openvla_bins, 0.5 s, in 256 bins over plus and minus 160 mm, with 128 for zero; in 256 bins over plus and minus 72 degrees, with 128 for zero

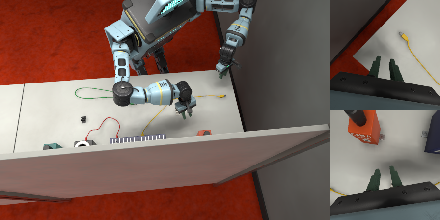R 128 33 1342, 15 66 74, -88 43 -20, 28. L 365 -220 1460, 8 51 86, -77 58 -27, 26. Base. Camera 1341, 3 -40 -92

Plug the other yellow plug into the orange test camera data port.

128 128 128 128 128 128 64 128 128 128 128 128 128 60 129 130 131
